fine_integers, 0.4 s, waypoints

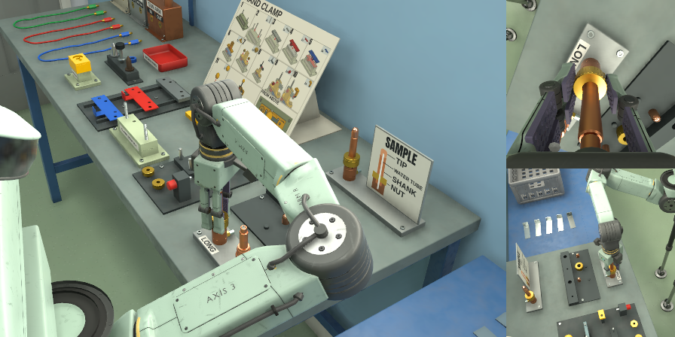R 521 326 936, 0 0 -100, 72 69 0, 34. Base. Camera 283 -483 1633, 29 77 -57, 94 -35 1
52142,32647,93637,-12363,-28829,-13,3410,0,0,0

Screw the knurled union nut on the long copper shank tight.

52143,32646,93637,-6557,-30676,-5,4529,-1,-7,-1
